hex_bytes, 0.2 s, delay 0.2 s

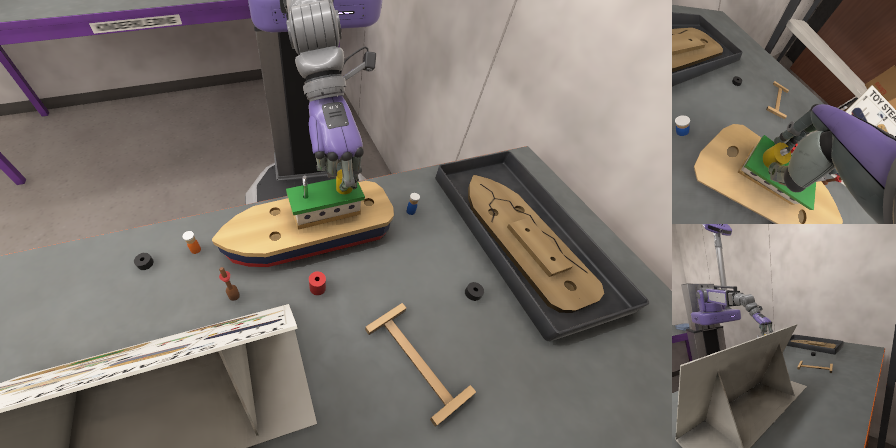R 22 425 441, 2 100 -1, 30 -1 -95, 25, tips 14 25 122, 25 65 123, 6 66 123, -8 28 65, -17 31 56. Base. Camera 574, 1 79 62, 100 -1 0

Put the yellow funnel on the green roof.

80080080080080080095980D7A680080087A80180086E8017FA80D8347FC80084D800800800
